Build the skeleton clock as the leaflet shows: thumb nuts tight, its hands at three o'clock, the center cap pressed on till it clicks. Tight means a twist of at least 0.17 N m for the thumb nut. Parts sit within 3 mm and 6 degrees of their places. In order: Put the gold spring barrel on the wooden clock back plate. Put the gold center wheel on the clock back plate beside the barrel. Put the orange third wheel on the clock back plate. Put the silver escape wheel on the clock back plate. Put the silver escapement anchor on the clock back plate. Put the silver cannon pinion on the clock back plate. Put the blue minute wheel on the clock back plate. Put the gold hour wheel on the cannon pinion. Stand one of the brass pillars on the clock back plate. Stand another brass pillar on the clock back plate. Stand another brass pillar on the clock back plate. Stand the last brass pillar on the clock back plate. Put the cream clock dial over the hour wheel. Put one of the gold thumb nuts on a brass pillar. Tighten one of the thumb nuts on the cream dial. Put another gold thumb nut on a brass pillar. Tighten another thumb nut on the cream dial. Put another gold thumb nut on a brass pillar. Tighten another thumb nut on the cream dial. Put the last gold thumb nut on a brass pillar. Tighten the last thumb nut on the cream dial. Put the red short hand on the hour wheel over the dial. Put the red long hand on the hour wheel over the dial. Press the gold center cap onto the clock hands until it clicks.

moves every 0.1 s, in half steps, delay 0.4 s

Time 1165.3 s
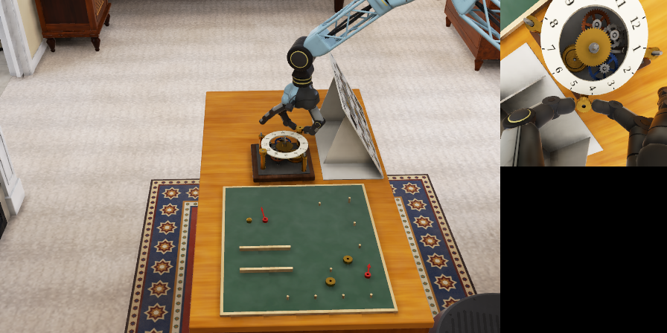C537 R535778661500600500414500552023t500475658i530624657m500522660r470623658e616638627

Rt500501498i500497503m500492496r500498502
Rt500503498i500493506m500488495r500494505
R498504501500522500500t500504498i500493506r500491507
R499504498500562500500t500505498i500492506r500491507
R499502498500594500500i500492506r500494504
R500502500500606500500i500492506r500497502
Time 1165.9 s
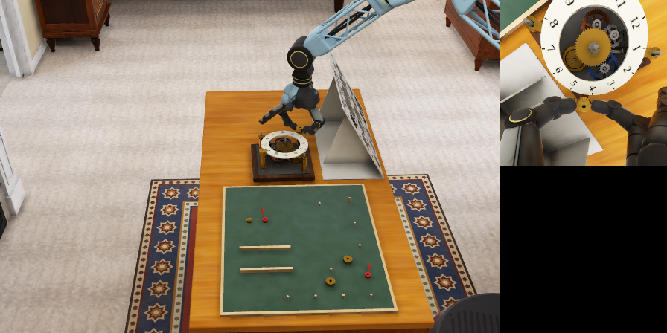C537 R535778661501600500414501552020t500477657i530621660m500520660r470620661e616638627

R497502499500608500500i500492505
R497502499502608499500i500492505e486480457
R497502499502608499500i500492505
R497502499502608499500i500492505r500502498
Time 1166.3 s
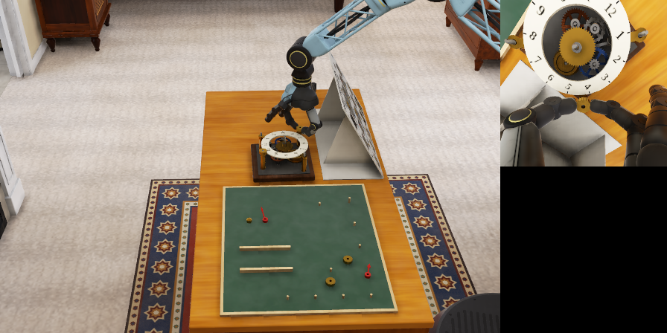C537 R535778661500600499453501588019t500477657i530612667m500520660r470606671e612637621

R497504499502608499500
R496504500502608499500
R497504502503608501500
R497502502503606501500
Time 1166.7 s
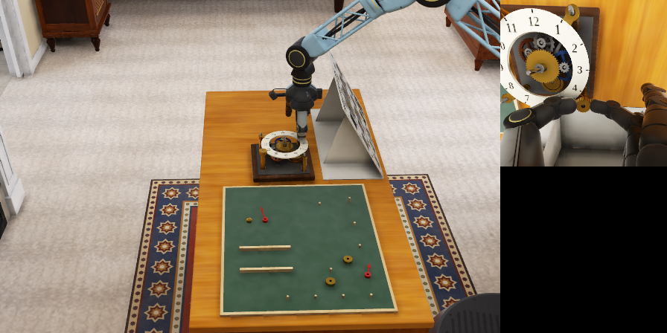C537 R535778661500600500517500599019t500477657i530604672m500519660r470606672e607637613

R498502501500606500500
R497504502500606500500
R497504502500584500500e490494468
R497502502502544499500e500490484
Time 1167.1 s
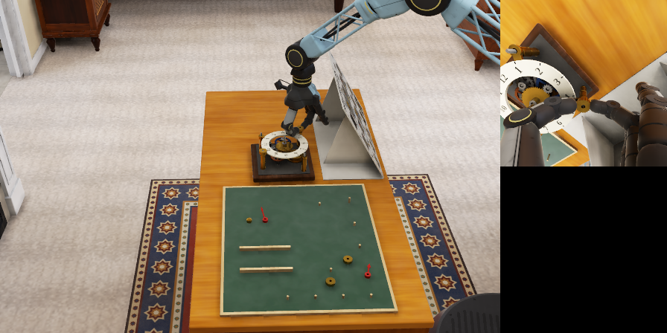C537 R535778661500600500585500553019t500477657i530599675m500519660r470602674e602638604

hold
hold
R497502502500500500500
hold
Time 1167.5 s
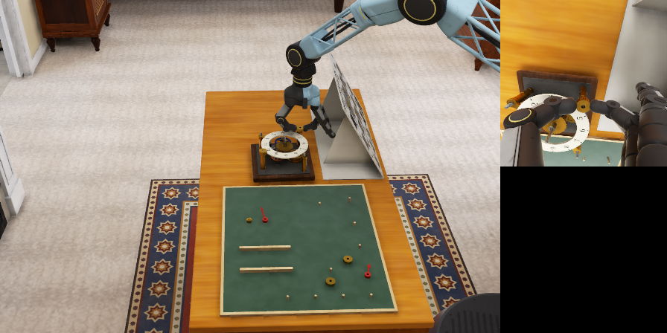C537 R534778661500600500600500500019t500477657i530599675m500519660r470602674e598639598

hold
Rt500503498m500493497r500505497
Rt500501499m500497499r500502499
Rt500499500m500501500r500501500
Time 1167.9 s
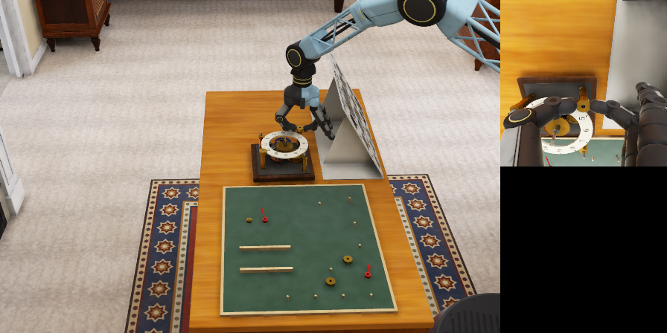C537 R534778661500600500600500498019t500477657i530599675m500519660r470602674e598639598

Rr500499500
Rt500499500
Rt500499500m500500499r500497502
Rt500496500i500505497m500503499r500501500
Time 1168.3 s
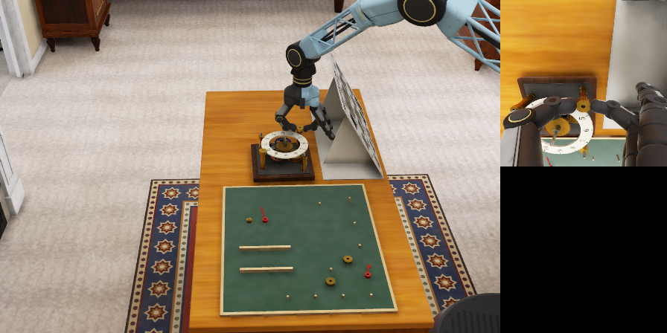C537 R534778661500600500600500498022t500476657i530599675m500521660r470602674e598639598

Rt500494500i500511493m500506499r500510494
Rt500495501i500515491m500506500r500511493
Rt500498501i500515489m500503501r500515489
R497504499500492500500i500513490r500509493
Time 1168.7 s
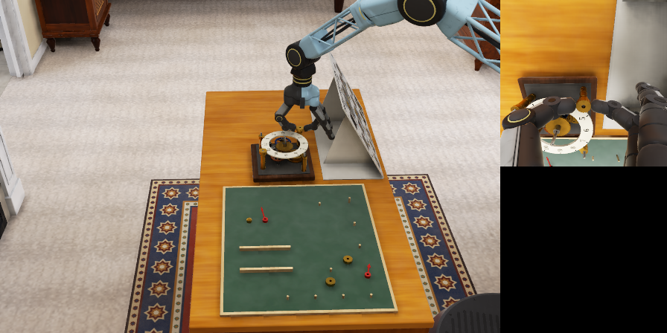C537 R534777661500600500600500498026t500474657i530602674m500523660r470602674e598639598

R497506499500458500500i500508493r500505496
R498504501500420500500i500508493r500505496
R498504501500398500500i500507494
R498504501500392500500i500503497r500505496
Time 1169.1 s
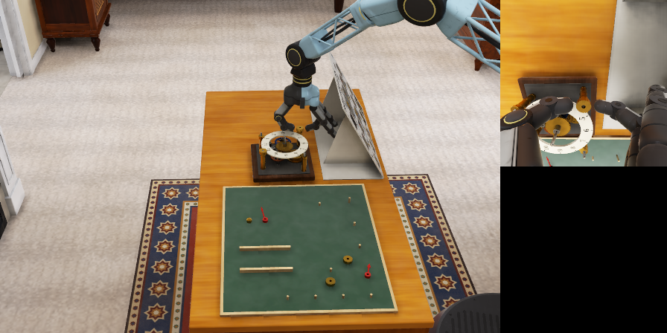C537 R534778661500600500600500500033t500471658i530616665m500527660r470614666e599639599

R497504499499392498500i500505496r500505496
R498502501499394498500i500504496r500505496
R498502501498394501500r500505496
R497504499498394501500i500505496r500505495e539480546
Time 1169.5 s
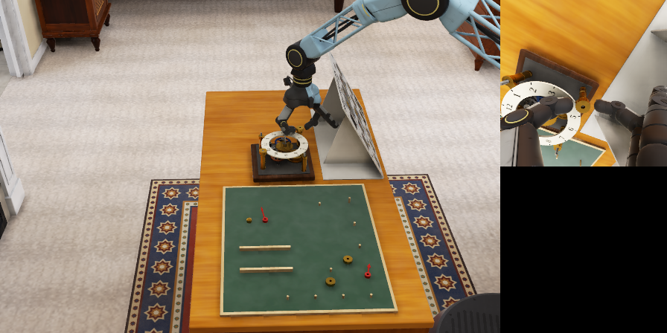C537 R535778661500600501575500566033t500471658i530620661m500527660r470616664e602637605

R498504501498394501500i500503497r500504496e539484546
R497504502500394500500i500503497r500504496e538486545
R498504501500394500500r500503497
R497502499500394500500
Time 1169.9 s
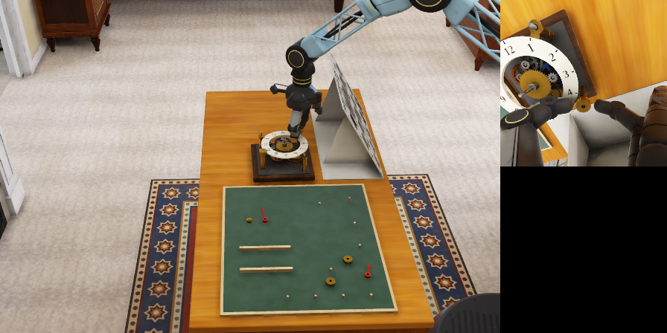C537 R535778661500600500510500599033t500471658i530623659m500527660r470621661e607636613

R498504501497394499500
R498504501497400499500r500503497
R499504503500434500500r500506495
R497504499500474500500
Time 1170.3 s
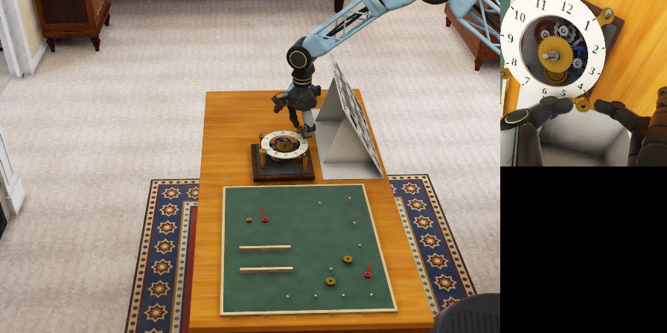C537 R535778661500600500440500580033t500471658i530625657m500527660r470619662e613637622

Rr500505496
Rt500502500m500498500r500503497
Rt500505500m500494500
R498502501
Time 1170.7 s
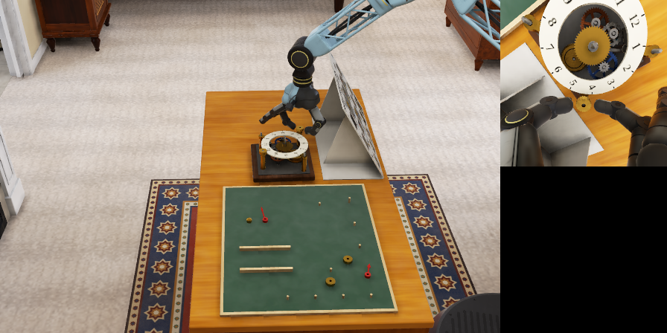C537 R535778661500600500414500551033t500471658i530625657m500527660r470623659e616638627

Rt500504500m500494500
Rt500503500m500494500
Rt500503500m500498500
Rt500499499m500497498
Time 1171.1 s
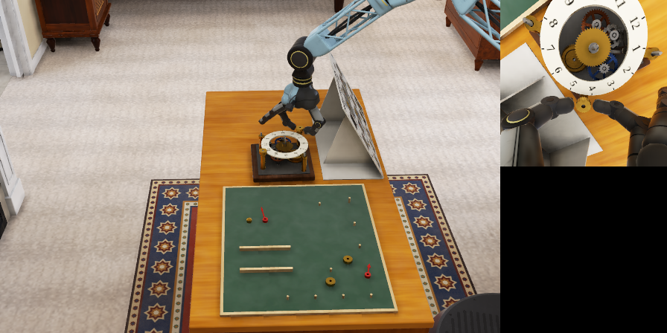C537 R535778661500600500414500551024t500475658i530625657m500522661r470624657e616638627

Rt500501498i500496504m500494496r500496504
Rt500503497i500493506m500490495r500493506
Rt500504497i500493506m500490495r500493506
R500502500500506500500t500505498i500492506m500490496r500492506
R500502500500540500500t500505498i500492506m500490496r500492506
R499502498500580500500i500492506r500492506
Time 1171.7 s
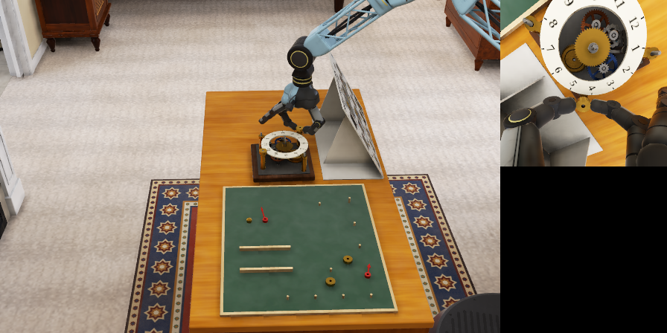C537 R535778662500600500414500552020t500476657i530622660m500520660r470622660e616638627

R499502498500604500500i500492505r500492505
R499502498500608500500i500492505r500492505
R499502498502608499500i500492504r500493504e484480458
R497502499502608499500i500492504r500492504
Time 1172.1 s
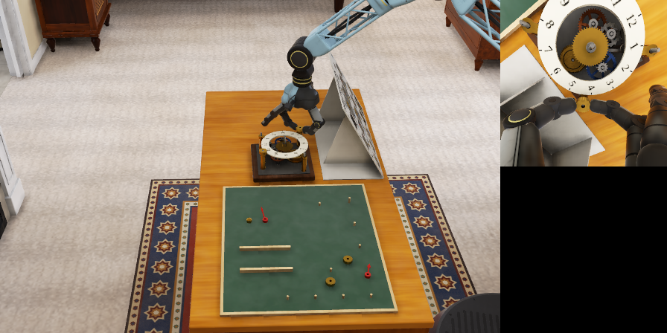C537 R535778661500600499424500565019t500477657i530613666m500519660r470613666e614637624

R497502499500610500500i500493504
R497502499500608500500i500493503r500494503
R497502499502608499500r500494502
R497502499502608499500
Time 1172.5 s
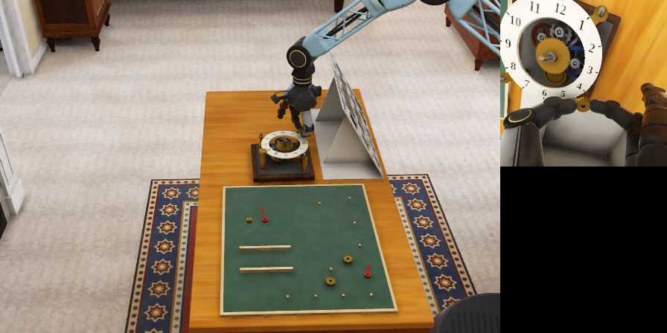C537 R535778661500600500498500600019t500477657i530602673m500519660r470603673e609636617

R496502500502608499500
R497502502500606500500
R497504502502606499500
R497504502502600499500e487494463
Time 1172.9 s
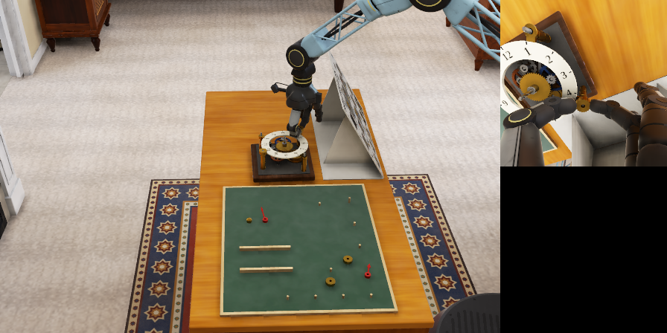C537 R535778661500600500567500574019t500477657i530595676m500519660r470595676e604637608

R496504500502566499500e494492475
hold
hold
hold
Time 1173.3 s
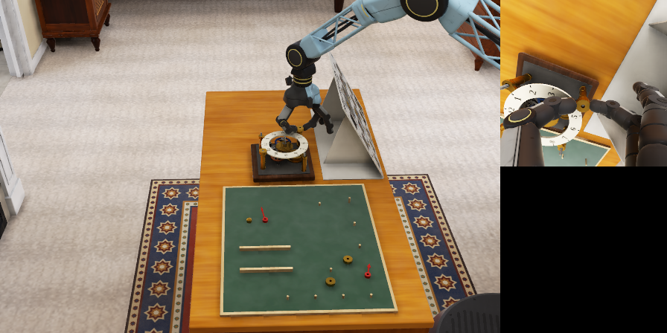C537 R535778661500600500598500518019t500477657i530595676m500519660r470594676e599639599

Rt500503499m500492496
Rt500501500m500497499
Rt500499500m500500501
Rm500501500
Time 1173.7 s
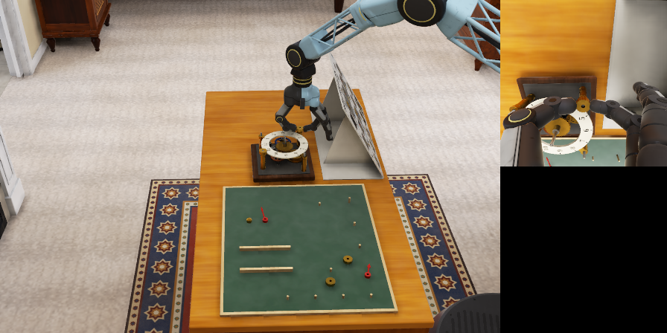C537 R534778661501600500600499498020t500476657i530595676m500520661r470594676e598639598

Rt500499500
Rt500499500m500500499
Rt500497500i500504498m500503499r500504498
Rt500494500i500512494m500507499r500512494
Rt500495500i500517491m500507499r500516491
Rt500498500i500516490m500503500r500520488
R498504501500494500500i500515490
R498504501500460500500i500512491r500509494
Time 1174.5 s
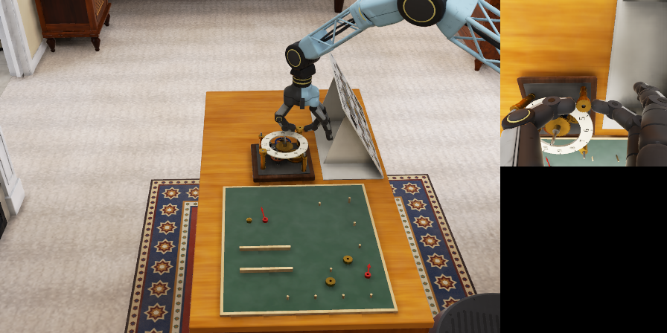C537 R534778661501600500600499499030t500472657i530602672m500526660r470601672e598639598

R498502501500420500500t500500501i500509493r500508494
R498502501500396500500
R498502501498392501500r500505496
R497504499497394499500i500501499
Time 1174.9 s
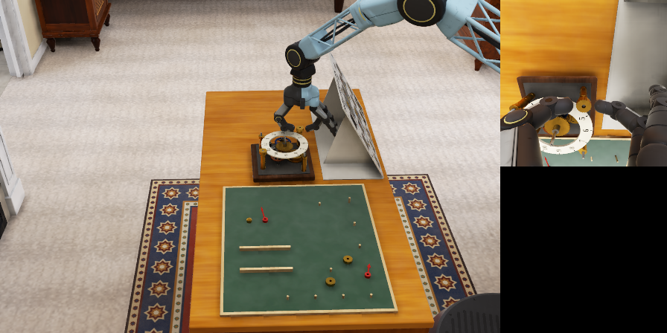C537 R534778661500600501599499516033t500471657i530621660m500527660r470619662e599639599

R497502502500394500500i500501499
R497504499500394500500
R497504499498394501500
R498504501497394499500e539484546
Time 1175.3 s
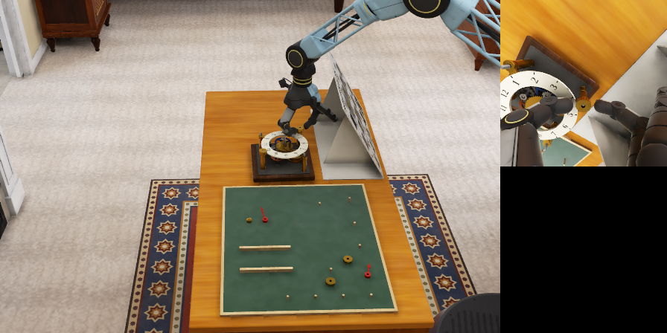C537 R535778661500600500562500579033t500471658i530624658m500527660r470625657e604637607

R497504502500394500500e539486546
R497502499500394500500
R497502499498394501500
R498504501497394499500
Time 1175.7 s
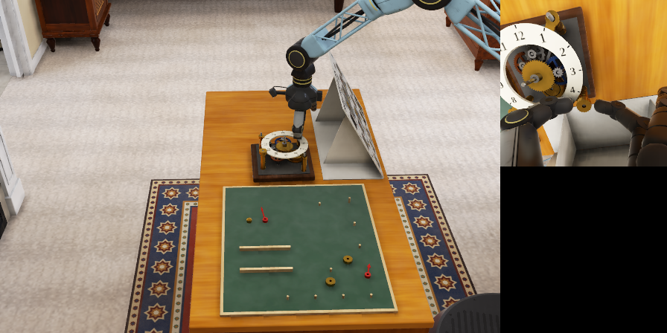C537 R535778661500600500491500600033t500471658i530625657m500527660r470625657e608636615

R499506503499400498500
R498504501500434500500
hold
hold
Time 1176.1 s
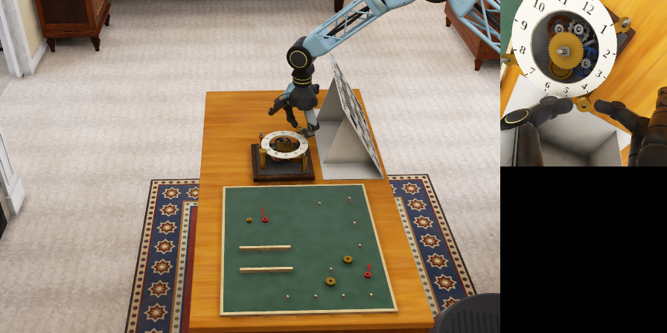C537 R535777661500600500433500574033t500471658i530625657m500527660r470625657e614637624

Rt500502500m500498500
Rt500505500m500495500
hold
Rt500504500m500495500
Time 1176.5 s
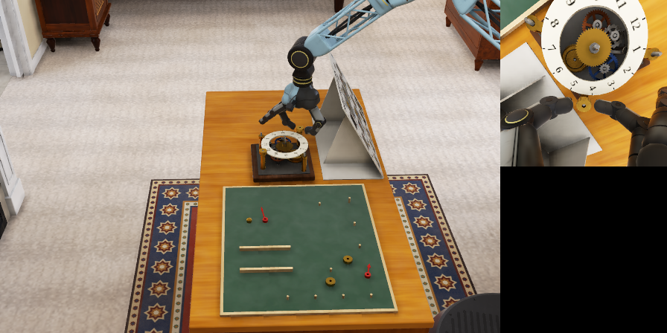C537 R535778661500600500414500551033t500471658i530625657m500527660r470625657e616637627

Rt500503500m500495500
Rt500503500m500495500
Rt500499500m500501500
Rt500500499i500499501m500497498r500499501
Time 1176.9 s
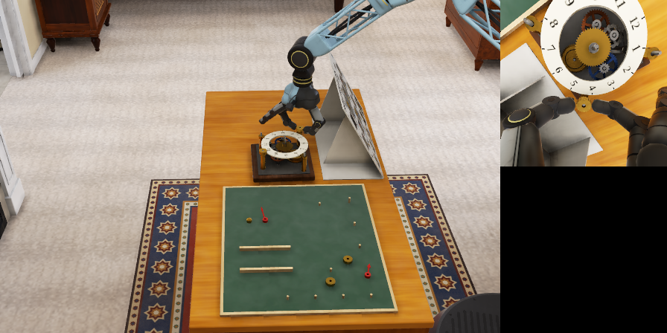C537 R535778661500600500414500552023t500475658i530625657m500522660r470625657e616637627

Rt500502497i500493506m500493496r500495504
Rt500505497m500490495r500492507
R497504499500506500500i500492506r500493506
R497504499500540500500t500505498i500492506m500490496r500492506
R497502499500580500500i500492506r500492506
R497502499500602500500i500492505r500492506
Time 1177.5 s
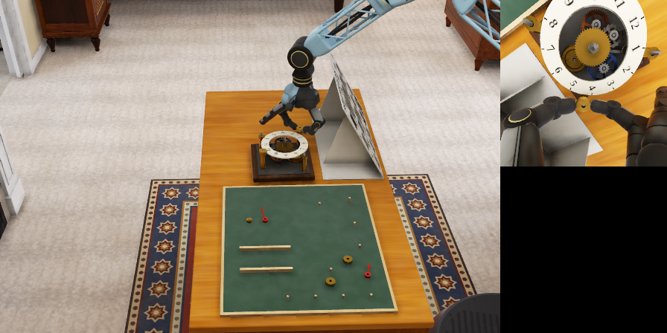C537 R535778661500600500414500552020t500477657i530620661m500520659r470621661e616638627

R497502499500608500500i500492505r500492505
R497504499500608500500i500492505r500495503e485482460
R497504499502608499500i500492505e485484460
R497504499502608499500i500492504r500496502
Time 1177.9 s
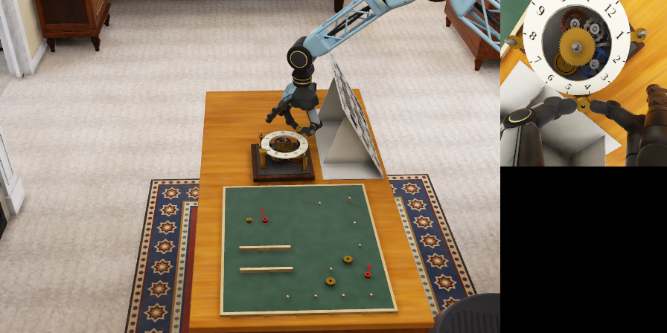C537 R535778661500600500453500588019t500477657i530609669m500520659r470611669e613637622

R497504499502608499500
R497504499500606500500r500495503
R497504499500606500500i500496501r500495502
R497504499500606500500
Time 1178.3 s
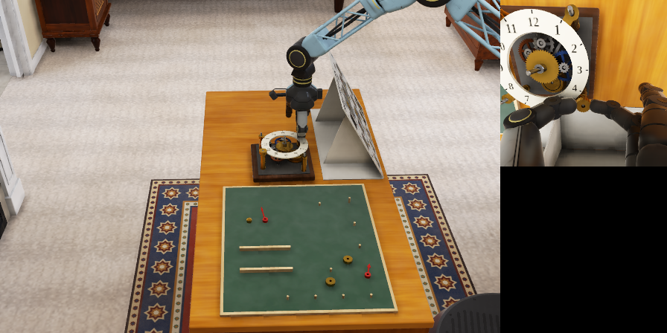C537 R535778661500600500527500596019t500477657i530599675m500520659r470604672e608636614

R497504499502608499500
R498504501502608499500r500496502
R497504502502600499500
R497504502500564500500
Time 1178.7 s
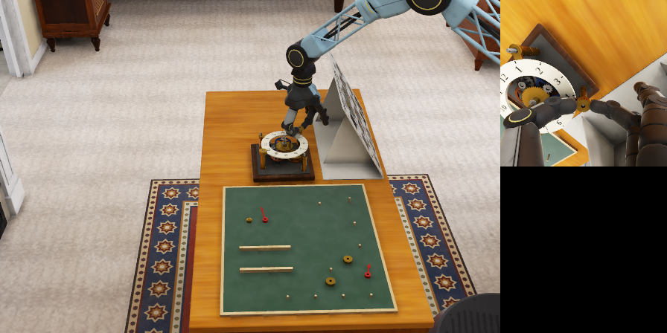C537 R535778661500600500580500561019t500477657i530594676m500520659r470599675e603637606

R497504502500526500500
hold
hold
Rt500503499m500493497
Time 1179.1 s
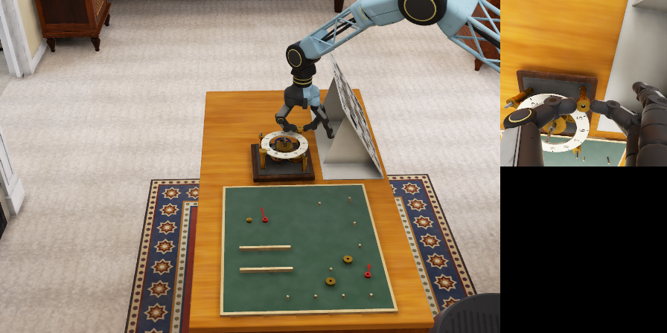C537 R534778661500600500600500498019t500477657i530594676m500519659r470595676e598640598

Rt500501500m500497499
Rt500499500m500500501
Rm500501500
Rt500499500
Rt500499499m500501499
Rt500496500i500502499m500503500r500502499
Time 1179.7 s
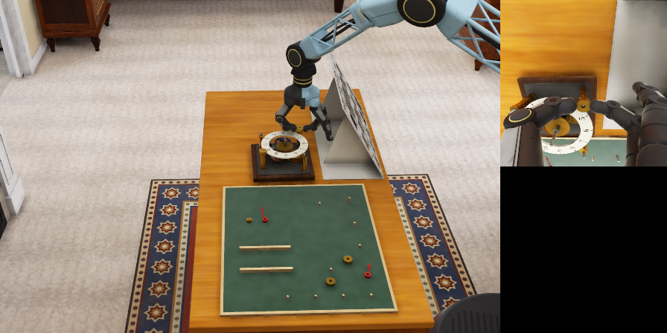C537 R534778661500600500600500498022t500476657i530594676m500521660r470595676e598639598

Rt500494500i500512495m500506500r500511494
Rt500496501i500520489r500517491
Rm500503500r500519488
Ri500516489r500516489
Ri500512491r500513490
R497504499499494498500i500509493
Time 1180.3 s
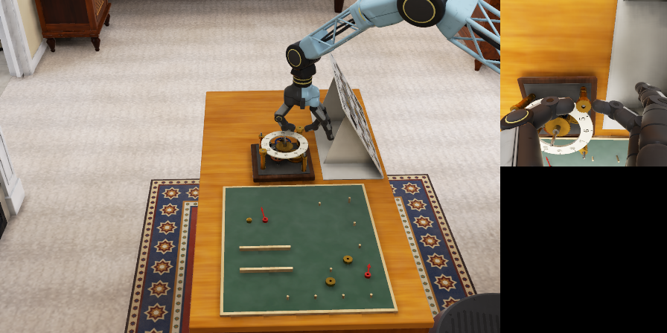C537 R534778661500600500600500498032t500471657i530608669m500527660r470608670e598640598

R497504499499458498500i500505496r500504496
R498504501500420500500r500502498e528472532
R499502503500398500500i500501499e536468541
R498502501500394500500
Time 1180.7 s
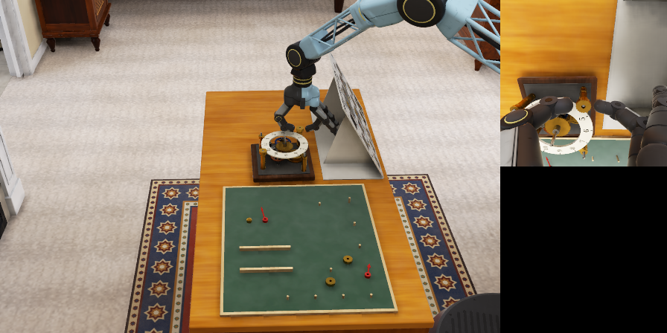C537 R534778661500600500600500500033t500471658i530622659m500527660r470623659e598640598

R496504498500392500500
R497502499498392501500i500502498
R499502503498394501500i500503497
R498502504498394501500
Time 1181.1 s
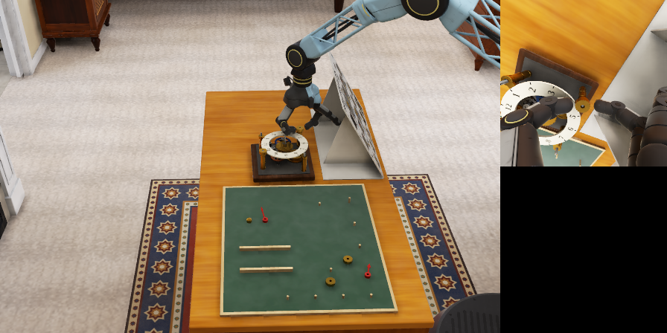C537 R535778661500600501575499566033t500471658i530623659m500527660r470625657e602638605

R497504499500394500500
R497504499500394500500
R497504499499394498500i500504496e538488545
R498504501499394498500
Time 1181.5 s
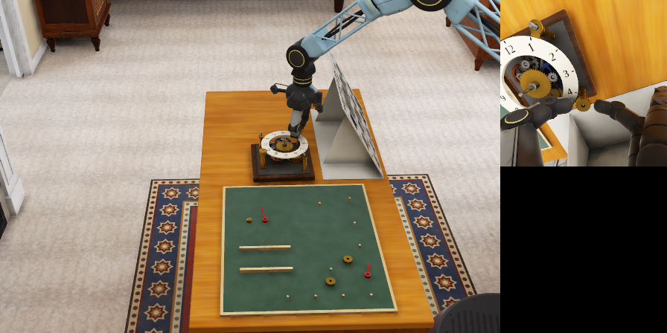C537 R535778661500600500519500598033t500471658i530622659m500527660r470625657e607636613

R497504502498394501500
R498504501498400501500
R498504501500436500500
R498504501500474500500
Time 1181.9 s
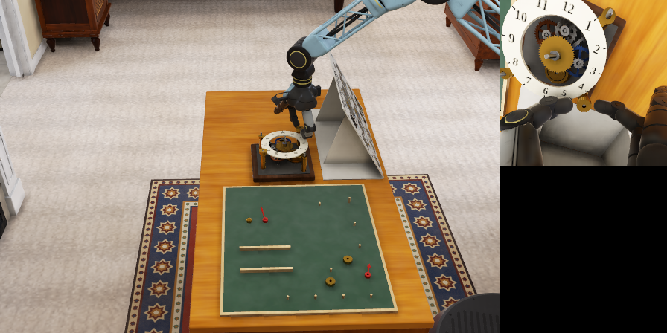C537 R535778661500600500447500585033t500471658i530622659m500527660r470625657e612637622

hold
Rt500502500i500503498m500498500
Rt500505500m500495500
hold
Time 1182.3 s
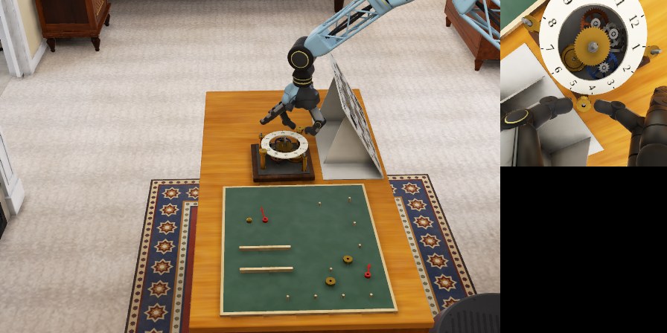C537 R535778661500600500414500551033t500471658i530622659m500527660r470625657e616637627

Rt500504500m500495500
Rt500503500m500495500
Rt500503500m500495500
Rt500503500m500501500
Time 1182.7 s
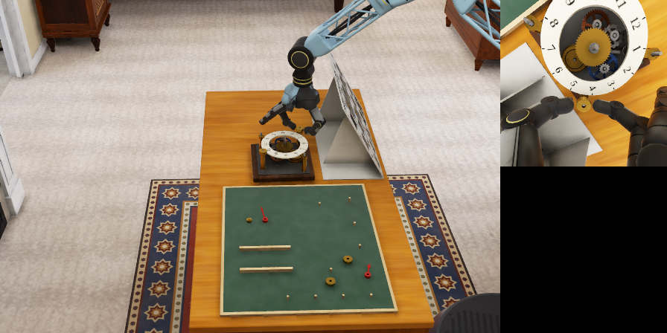C537 R535778661500600500414500551026t500474658i530624657m500523660r470625657e616637627

Rt500500499i500499501m500497498r500499501
Rt500502498i500495505m500493497r500494505
Rt500504497i500493506m500489495r500493506
R498504501499506498500i500493506r500492506
R498502501499542498500t500505498i500492506m500490496r500492506
R499502498500580500500i500492506r500492506
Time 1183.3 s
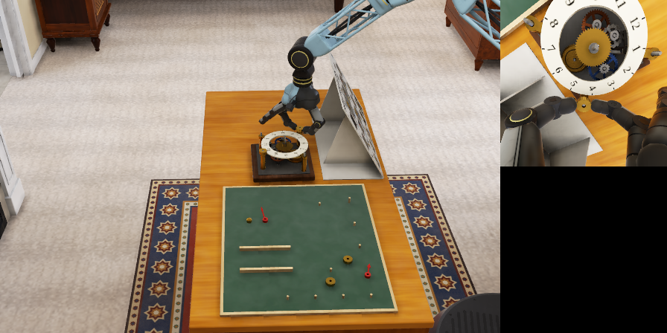C537 R535778661500600500414500551021t500476658i530623658m500521660r470623658e616637627

R499502498500602500500i500492506r500492505
R499502498500608500500i500492505r500492505
R497502499502608499500i500493505m500489495r500492505e486482457
R497502499502608499500i500495503r500492505e486482457
